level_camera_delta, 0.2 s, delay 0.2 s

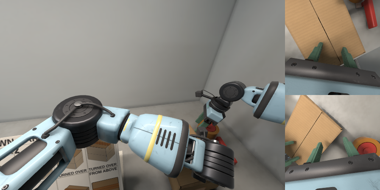R 263 410 348, -32 95 4, 44 10 89, 60. L 193 439 195, 20 90 39, 89 0 -45, 56. Base. Head 0 34. Camera 1358, 0 56 83, 100 0 0

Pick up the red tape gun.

R525501515494529493500 L501505501500500500499 E500500
